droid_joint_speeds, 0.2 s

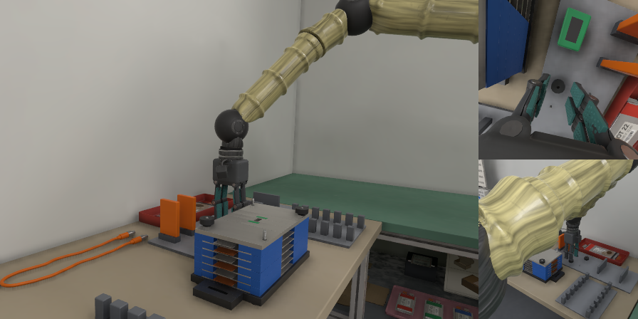R joints 106 21 34 83 -60 -46 -32, 838 -176 879, -1 0 -100, 96 -28 -1, 40. Torso joints 774. Base. Camera 596 612 1130, 27 -96 -13, -96 -27 3

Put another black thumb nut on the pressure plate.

[-0.09, -0.03, -0.04, -0.05, -0.01, 0.08, 0.00, 0.64, 0.000, 0.000, 0.000, 0.00]
